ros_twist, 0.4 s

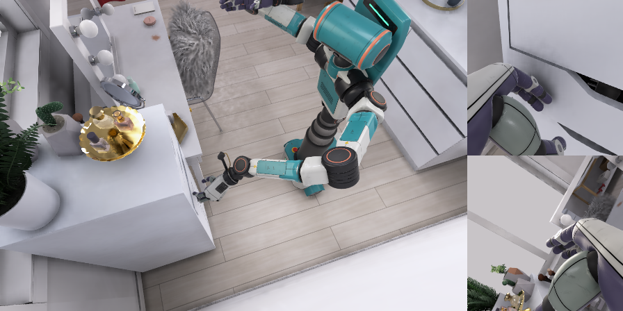R 460 -146 498, 77 62 13, 63 -77 -8, 93, tips 15 -10 122, 21 103 119, 4 105 123, -13 105 119, -28 101 98. L 741 241 35, 52 -48 -71, -68 -73 0, 46, tips 15 -17 122, 24 -78 122, 6 -78 123, -9 -31 78, -19 -32 70. Camera 705 625 1018, -12 -44 -89, -95 30 -2

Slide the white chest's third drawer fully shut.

right_twist: {linear: {x: 0.000, y: 0.000, z: 0.000}, angular: {x: 0.00, y: 0.00, z: 0.00}}
right_gripper: {position: 0.093}
right_thumb: {thumb_x: 0.000, thumb_y: 0.000, thumb_z: 0.000}
right_index: {index_x: 0.000, index_y: 0.000, index_z: 0.000}
right_middle: {middle_x: 0.000, middle_y: 0.000, middle_z: 0.000}
right_ring: {ring_x: 0.000, ring_y: 0.000, ring_z: 0.000}
right_little: {little_x: 0.000, little_y: 0.000, little_z: 0.000}
left_twist: {linear: {x: 0.015, y: -0.001, z: 0.000}, angular: {x: 0.00, y: 0.00, z: 0.00}}
left_gripper: {position: 0.048}
left_thumb: {thumb_x: 0.000, thumb_y: 0.000, thumb_z: 0.000}
left_index: {index_x: 0.000, index_y: 0.002, index_z: 0.003}
left_middle: {middle_x: 0.000, middle_y: 0.000, middle_z: 0.000}
left_ring: {ring_x: 0.000, ring_y: 0.000, ring_z: 0.000}
left_little: {little_x: 0.000, little_y: 0.000, little_z: 0.000}
